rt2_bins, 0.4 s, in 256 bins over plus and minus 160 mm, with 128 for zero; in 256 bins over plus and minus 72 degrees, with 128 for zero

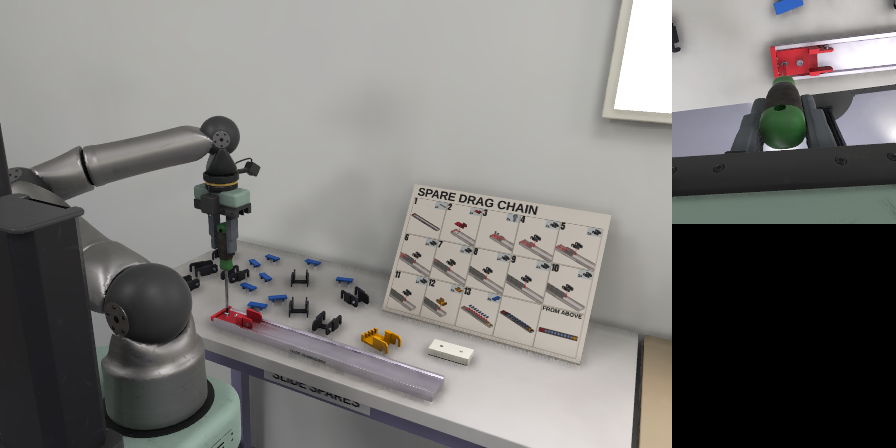R 379 146 180, 0 1 -100, -5 -100 -1, 32. Base. Camera -469 -567 603, 83 45 -32, 48 -88 2

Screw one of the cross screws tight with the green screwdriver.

0 129 128 131 128 128 133 203 128 128 128
